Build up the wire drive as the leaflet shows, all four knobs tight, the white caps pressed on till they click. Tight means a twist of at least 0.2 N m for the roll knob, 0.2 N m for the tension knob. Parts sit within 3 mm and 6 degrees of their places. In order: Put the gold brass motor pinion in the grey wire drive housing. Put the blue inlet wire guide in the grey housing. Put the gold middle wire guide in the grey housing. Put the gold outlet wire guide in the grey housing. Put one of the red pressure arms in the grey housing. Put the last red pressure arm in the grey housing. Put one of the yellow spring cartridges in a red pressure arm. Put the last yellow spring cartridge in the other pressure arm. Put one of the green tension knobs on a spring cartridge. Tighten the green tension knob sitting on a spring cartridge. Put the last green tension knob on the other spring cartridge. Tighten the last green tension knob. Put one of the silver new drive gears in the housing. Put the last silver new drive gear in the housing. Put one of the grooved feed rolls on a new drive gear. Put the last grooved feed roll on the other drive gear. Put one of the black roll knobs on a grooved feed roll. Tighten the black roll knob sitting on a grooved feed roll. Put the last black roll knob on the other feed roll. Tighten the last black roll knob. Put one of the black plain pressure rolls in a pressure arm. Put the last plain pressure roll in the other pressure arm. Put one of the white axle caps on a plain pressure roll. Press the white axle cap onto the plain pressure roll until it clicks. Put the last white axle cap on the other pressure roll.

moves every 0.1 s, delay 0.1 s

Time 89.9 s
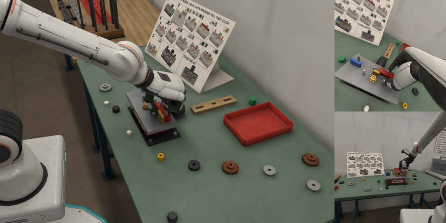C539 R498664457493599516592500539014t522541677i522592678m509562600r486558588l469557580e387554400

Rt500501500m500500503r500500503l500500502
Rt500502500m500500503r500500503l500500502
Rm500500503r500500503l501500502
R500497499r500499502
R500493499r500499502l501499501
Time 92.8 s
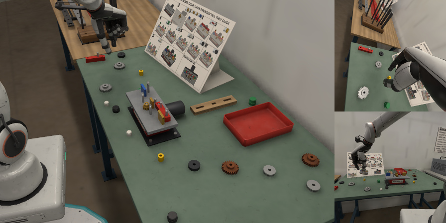C539 R445648538514599495522502598019t521538677i522595678m509562606r486557594l470555584e396555414

R470503539501485496500
R470504540502485496500
R471506540502485496500
R471510539502485496500
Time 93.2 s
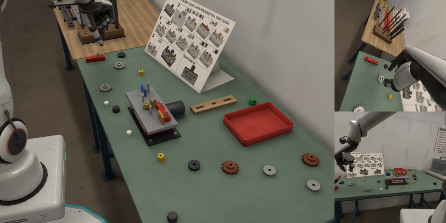C539 R433649556522597499500501600019t521538677i522595678m509562606r486557594l470555584e398558426

R474519536502487497500
R480530529502489498500
R487537519502492499500
R493538509
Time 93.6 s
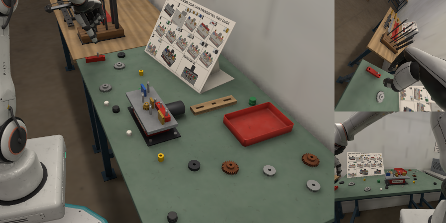C539 R422657572528596504480502598019t521538677i522595678m509562606r486557594l470555584e398564440

R497533502502499500500
R499527499502499500500
R500518499
R501512499
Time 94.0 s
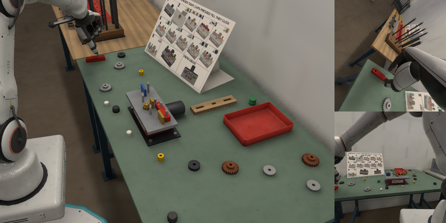C539 R420671575528596506477501597019t522538677i522595678m509562606r486557594l470555584e399567445

R501505499
hold
hold
hold
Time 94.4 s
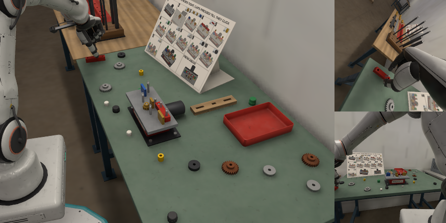C539 R421674575528596507476500597019t522538677i522595678m509562606r486557594l470555584e399567446

R499501499
R499503499
R499506500
R499508500
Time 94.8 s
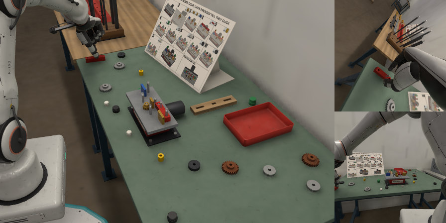C539 R420675575528596507476500597019t522538677i522595678m509562606r486557594l470555584e399567447

R499510500
R499510500
R499510499
R500508499
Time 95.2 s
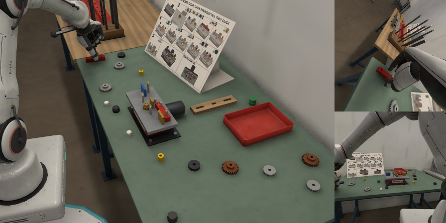C539 R420680575528596507476500597019t522538677i522595678m509562606r486557594l470555584e399569449

R500506499
R500504499
hold
R500502499
hold
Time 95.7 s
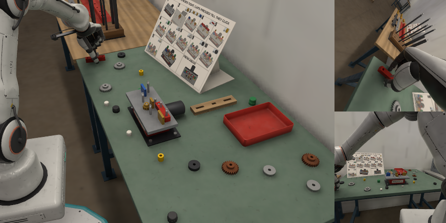C539 R420682575528596507477500597019t521538677i522595678m509562606r486557594l470555584e400569450

hold
Rt500506500i500495500
hold
Ri500495500
Rt500505500i500494500
Rt501505500i501494500
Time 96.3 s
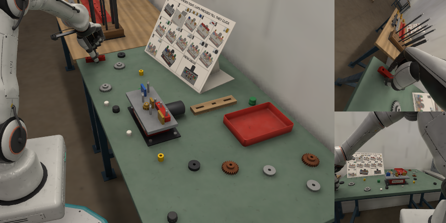C539 R420682575528596507476500597013t521543677i521592678m509562605r486557594l470555584e399569450

Rt501505500i501493500
Rt500505500i501492500
Rt500505500i501492500
Rt500502499i501495498
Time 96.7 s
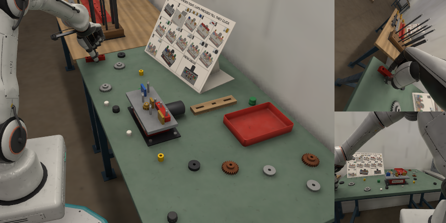C539 R420682576528596508476499597005t521547677i522587679m509562605r486557594l470555584e400569450

R500501498t501509497i502489496m500500498r500500497l501500498
R501497498t502516494i503482493m500499495r500500496l501501496
R500489498t502520493i503480493r500500496
R500480499t501514496i502486496m500500495r500500496l501501496
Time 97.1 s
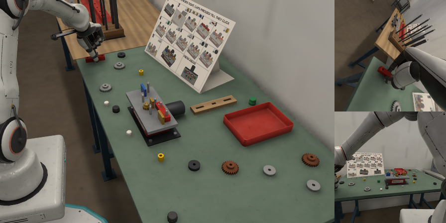C539 R420682575528596507476500597003t521548677i522584679m509562603r486557592l470556582e399569449

R500472499t501515496i502484495m500500495r500500496l501501497
R500468499t501513496i502486495r500501496l500501497
R501464497500501500500t502515496i503484495m500500496r500501496l500501497
R502460494500503500500t502518494i503483494m500500496r500501496l500501497
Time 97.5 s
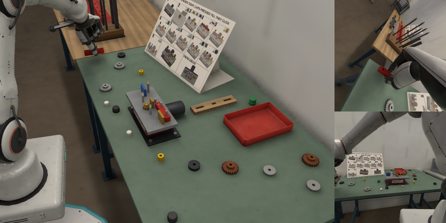C539 R420671575528596507476500597003t521548677i522584678m509561597r486557587l470557578e399567445

R507461489499505500500t502520494i503481494m500500496r500501496l500501497
R513465482499508500500m500500496r500501496l500501497
R519472475500511500500t502519494i503481493m500501496
R522479469500513500500r499502498l500501498
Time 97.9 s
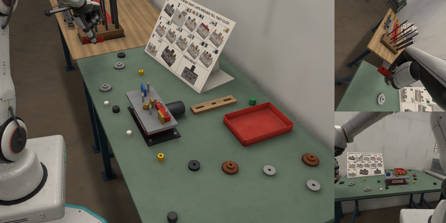C539 R423655570528596505484500599003t522549676i522584679m509562593r486558582l470559574e398562437

R524488467499514500500m500502498
R526494465499515500500
R528497464499515499500r500502499
R527498465499515499500
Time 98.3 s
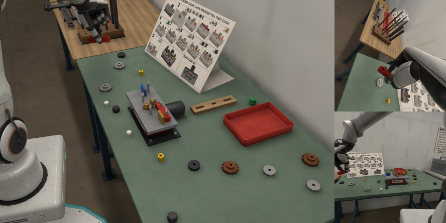C539 R433649556528596500505499600004t522549676i522584678m510564589r486560580l469560572e396558425

R526498466498515499500
R525498466498515499500
R526497466499515499500
R526496466499515500500
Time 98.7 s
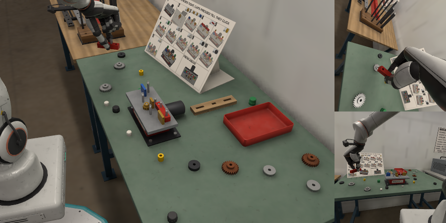C539 R445648541527596493527499596004t522549676i522584678m510564589r486561579l469560572e395556416

R526497465499515500500
R525498465499515499500
R525498464498516499500
R525497465498515499500
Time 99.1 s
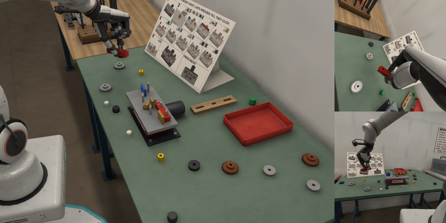C539 R456647526524596488548499588004t522549676i522584678m510564589r486561579l469560572e393555408

R526497466499515499500
R526497466499515499500
R526497466499515499500
R525497465499515500500
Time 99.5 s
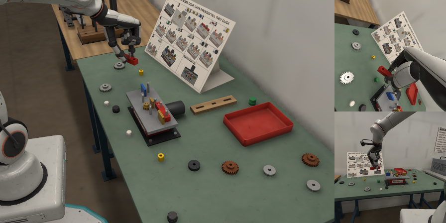C539 R467646510521596482567499574004t522549676i522584678m510564589r486561579l469560572e392554403

R526498465498516500500
R526498466498516499500
R527499466499515499500
R526498464499515499500
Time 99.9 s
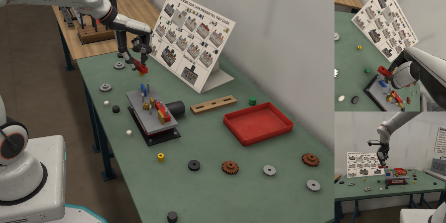C539 R478645495516596477582500557004t522549676i522584678m510564589r486561579l469560572e391554401

R523503467499514500500
R518510475499510499500
R513515484498507499500
R506516492
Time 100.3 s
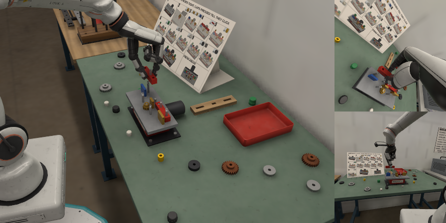C539 R488647482511596475592500540004t522549676i522584678m510564589r486561579l469560572e390554401

R502514497499501499500
R500509498
R500504499
hold
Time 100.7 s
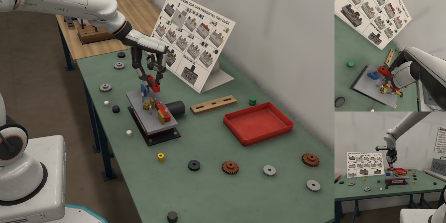C539 R490652480511596474593500536004t522549676i522584678m510564589r486561579l469560572e392554403

hold
hold
R498499499
R498499499500501500500
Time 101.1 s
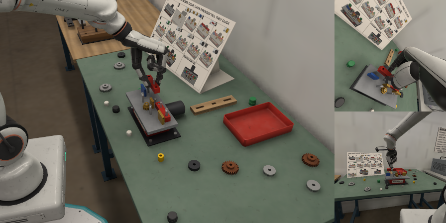C539 R490653480511596473593499537004t522549676i522584678m510564589r486561579l469560572e392554403

R498499499
R498499499
R498499499
hold
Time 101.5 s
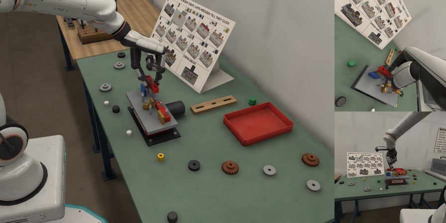C539 R489653480511596473593499536004t522549676i522584678m510564589r486561579l469560572e392554403

hold
R499499498
R499499498500499500500
hold
R500500499
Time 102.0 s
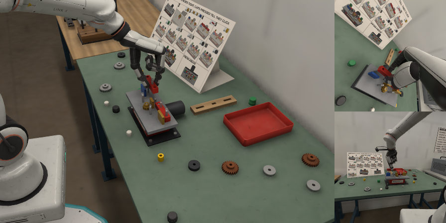C539 R489653479511596473593499537004t522549676i522584678m510564589r486561579l469560572e392554402

R499501499
R499502499
R499502499
R500502499
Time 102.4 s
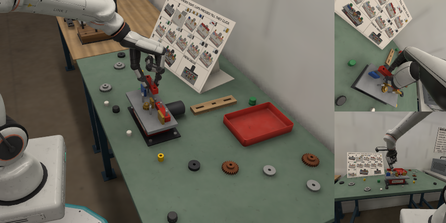C539 R488653479511596473593499536004t522549676i522584678m510564589r486561579l469560572e392554402

R500503499
R499503500
R499502500
hold
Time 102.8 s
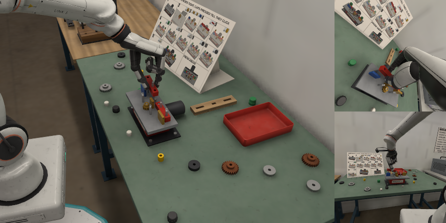C539 R489655479511596473593499536004t521549676i522584678m510564589r486561579l469560572e392554403

hold
hold
R499501500
R499503500
R500504501
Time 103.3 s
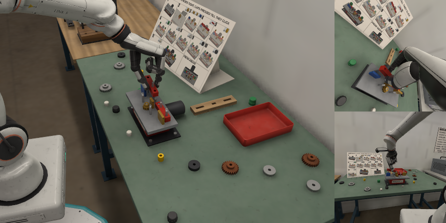C539 R489655479511596473593499536004t521549676i522584678m510564589r486561579l469560572e392554403

R500505501
R500506500
R499506499
R499508499t505519494i503482494
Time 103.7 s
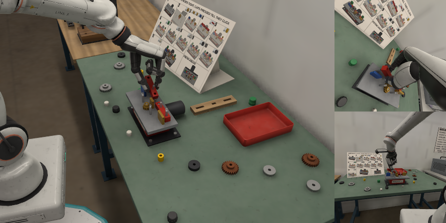C539 R489657480511596473593499537004t520549676i522583678m510564589r486561579l469560572e393554404

R499510499500500500500
R499511498
hold
hold
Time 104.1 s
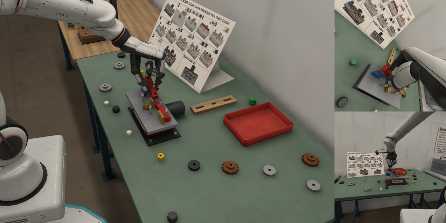C539 R488658480512596474593499537004t520548676i522583678m510564589r486561579l469560572e393554404

R500507498
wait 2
R499505498
R499503498
R500500498
R500498498
R502496499501500501500
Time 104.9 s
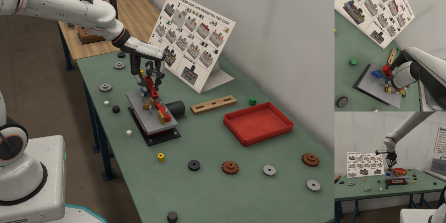C539 R488658480512596474593499537004t521548676i522584678m510564589r486561579l469560572e393554404

R505494500503500501500
R507496500505500502500
R508498500506500503500
R508499501506500503500
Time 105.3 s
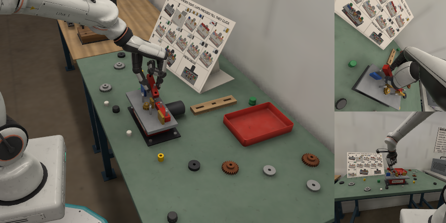C539 R490657480510597477593499537004t522548677i522584678m510564589r486561579l469560572e393554403

R507500501505501502500
R504503500503501501500
R501505500
R499506499
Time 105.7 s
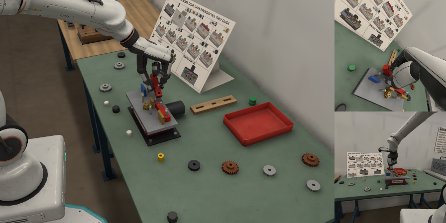C539 R493658481506598484593500536004t522548677i522584678m510564589r486561579l469560572e394554404

R499507499
R500507499
R500506499
R500504499
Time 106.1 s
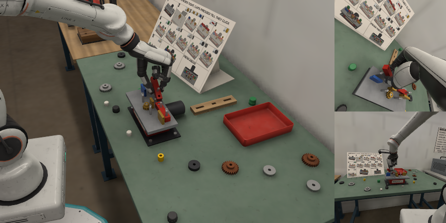C539 R493661481506598484593500536004t522548677i522584678m510564589r486561579l469560572e394554405

R499502499
R499501499
hold
R500500499
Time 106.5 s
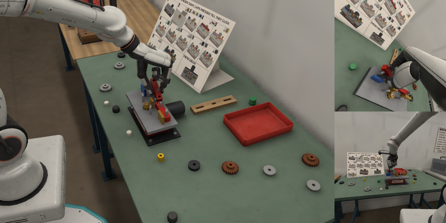C539 R493662481506598484593500536004t522548677i522584678m510564589r486561579l469560572e395554405

hold
hold
R500501499
R500502499
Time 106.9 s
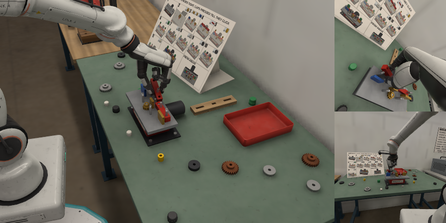C539 R493662481506598484593500536004t522548677i522584678m510564589r486561579l469560572e395554406

R500504498
R500504498
R499504499
R499504499
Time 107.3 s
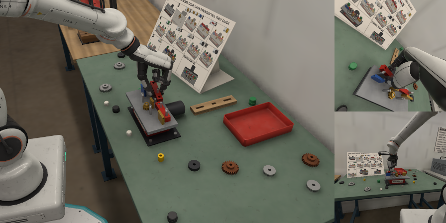C539 R493664481506598484593500536004t523549676i522584678m510564589r486561579l469560572e395555406

R500503499
R500503499
hold
hold
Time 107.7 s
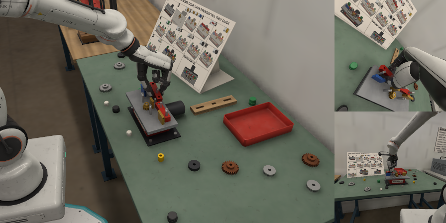C539 R493665481506598484593500536003t523549676i523583678m510564589r486561579l469560572e396555406

R500501499t501509497i501491497
R500499499t501500500i500499500
Rt500499500i500501500
Rt500498500i500501500
Rt500498500i500502500
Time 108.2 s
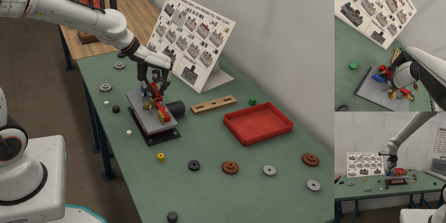C539 R493665481506598484593500536005t523548676i522585679m510564589r486561579l469560572e396555406

Rt500497500i500502499
Rt500496500i499503499
Rt500496500
Ri500501500
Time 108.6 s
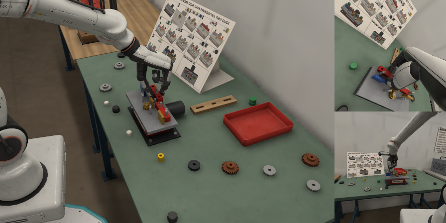C539 R493665481506599484593500536009t522545676i522587678m510564589r486561579l469560572e396555406

Rt501498500
hold
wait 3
R500498499t499504500i500497500m499498516r500496515l501496513
hold
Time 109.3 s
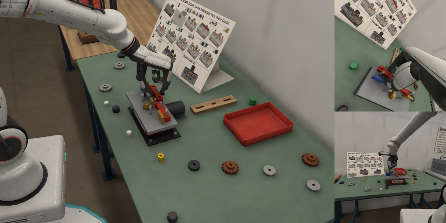C539 R493665481506599484593500536013t523542676i522589678m510564589r486561579l469560572e396555406

Ri500496500
Rt499503500i500496500
Rt500503500i500499500
Rt500499500
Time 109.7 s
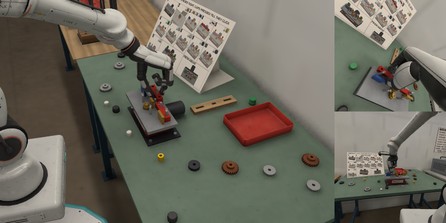C539 R493664481506599484593500536006t522546676i522585678m509562605r486557594l470556585e395555406

Rt500503499i500496499m500500499r500500498l500500499
Rt500505498i500494498m500500495r500500496l501500496
Rt500505499r500500496
Rt500505499i501495499m500500495r500500496l501501496
Rm500500496r500500496l501501496
Rm500500496r500500496
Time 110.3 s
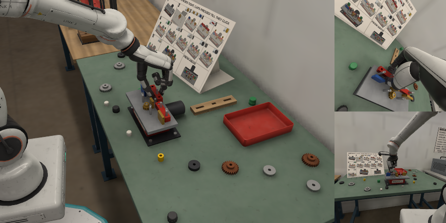C539 R493664481506599484593500536005t522546676i522584678m509563600r486557590l470556581e395555406

Rm500500496r500501496l500501497
Rm500500496r500501496l500501497
Rm500500496
R500499498m500500496r500501497l500501498
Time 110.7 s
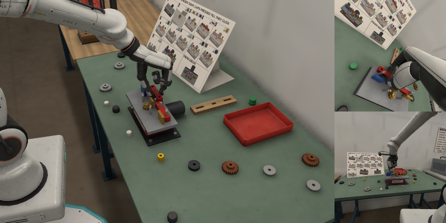C539 R493664481506599484593500536006t522546676i523584678m509563595r486558584l470557576e395555406

R501499497
R501499496r499502498
R501499496
R501499496
